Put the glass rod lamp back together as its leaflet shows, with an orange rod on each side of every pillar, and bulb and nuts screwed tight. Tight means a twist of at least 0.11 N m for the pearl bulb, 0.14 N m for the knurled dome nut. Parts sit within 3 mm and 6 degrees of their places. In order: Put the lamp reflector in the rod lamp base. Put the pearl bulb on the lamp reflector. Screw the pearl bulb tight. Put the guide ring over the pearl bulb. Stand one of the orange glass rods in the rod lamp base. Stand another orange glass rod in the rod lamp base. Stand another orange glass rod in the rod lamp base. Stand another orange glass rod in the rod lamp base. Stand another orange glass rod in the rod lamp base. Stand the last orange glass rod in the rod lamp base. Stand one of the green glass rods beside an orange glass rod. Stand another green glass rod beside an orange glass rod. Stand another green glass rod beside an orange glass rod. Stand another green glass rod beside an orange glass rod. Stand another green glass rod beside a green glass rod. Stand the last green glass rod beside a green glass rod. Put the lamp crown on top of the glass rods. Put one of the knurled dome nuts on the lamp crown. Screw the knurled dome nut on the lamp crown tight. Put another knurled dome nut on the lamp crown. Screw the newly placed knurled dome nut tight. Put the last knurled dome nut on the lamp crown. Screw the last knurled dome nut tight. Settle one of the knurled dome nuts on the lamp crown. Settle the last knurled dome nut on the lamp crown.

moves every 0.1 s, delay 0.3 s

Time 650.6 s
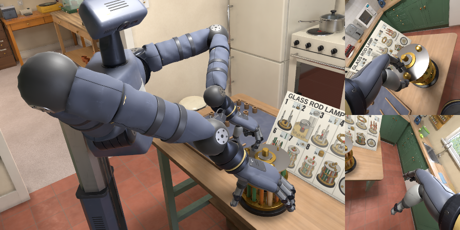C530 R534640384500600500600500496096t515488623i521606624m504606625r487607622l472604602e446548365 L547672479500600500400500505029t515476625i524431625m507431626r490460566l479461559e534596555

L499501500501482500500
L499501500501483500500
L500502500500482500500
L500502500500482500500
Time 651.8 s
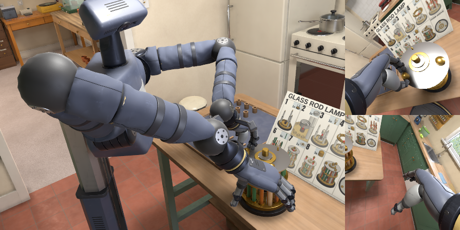C530 R534640384500600500600500496096t515488623i521606624m504606625r487607622l472604602e445549365 L547674479500600500428500431029t515476625i524431625m507431626r490460566l479461559e536601536

L500502500500482500500e499497489
L500501501500482500500e498495489
L500500500500482500500
L500499500500482500500e498497491
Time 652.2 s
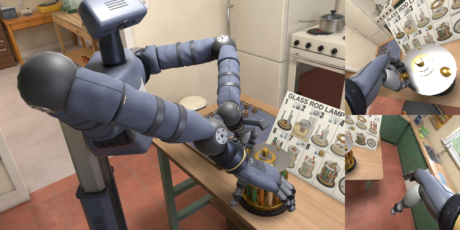C530 R534640384500600500600500496096t515488623i521606624m504606625r487607622l472604602e446548364 L547674478500600500447500415029t515476625i524431625m507431626r490460566l479461559e536598532

L499499500500482501500
L500500500500482500500
L500500500500482500500
L499500500500483500500
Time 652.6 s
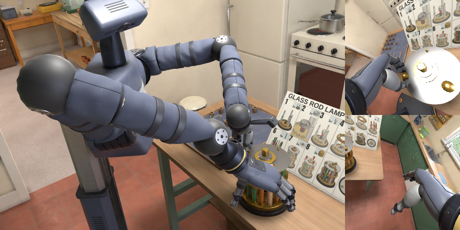C530 R534640384500600500600500496096t515488623i521606624m504606625r487607622l472604602e445549365 L547674478500600500472500404029t515476625i524431625m507431626r490460566l479461559e536597527

L499500500500483500500e501513500
Re502497499 L500501500500482500500
L500501501500482500500e501512501
L500500500500483500500
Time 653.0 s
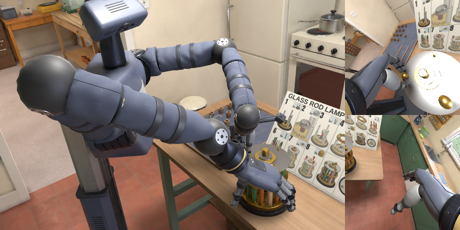C530 R534640384500600500600500496096t515488623i521606624m504606625r487607622l472604602e445549365 L546674478500600500502500400029t515476625i524431625m507431626r490460566l479461559e536601526

L500500500500485500500
L500499500500487500500
L499500500500490500500
L499500500500493500500
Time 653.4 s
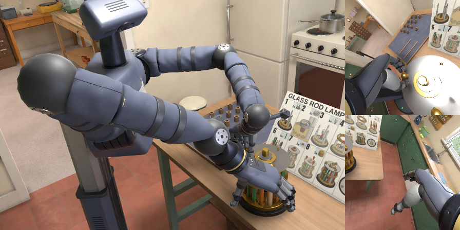C530 R534640384500600500600500496096t515488623i521606624m504606625r487607622l472604602e445549365 L547674478500600500527500404029t515476625i524431625m507431626r490460566l479461559e536605526

L500500500
L500500500499499500500
L500500500
L500500500500500500500
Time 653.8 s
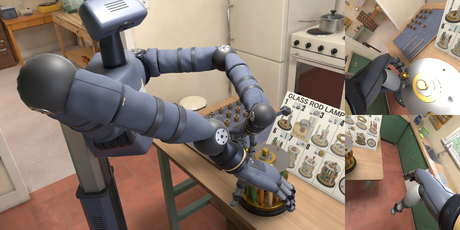C530 R534640384500600500600500496096t515488623i521606624m504606625r487607622l472604602e445549365 L546674478500600500538500407029t515476625i524431625m507431626r490460566l479461559e536606526

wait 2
Lt500494500i500505500m499506500
hold
Li500505500m500506500
Lt500495500i500505500m500506500
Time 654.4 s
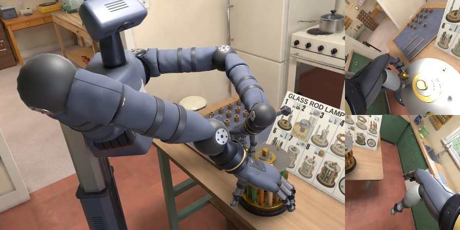C530 R534640384500600500600500496096t515488623i521606624m504606625r487607622l472604602e445549365 L546674478500600500538500408029t515476625i524431625m507431626r490460566l479461559e536606526

Lt499500500i500505500m500506500
Li500505500m500506500
Lm500501499
Lt501489498i499503499m500504498r500500499
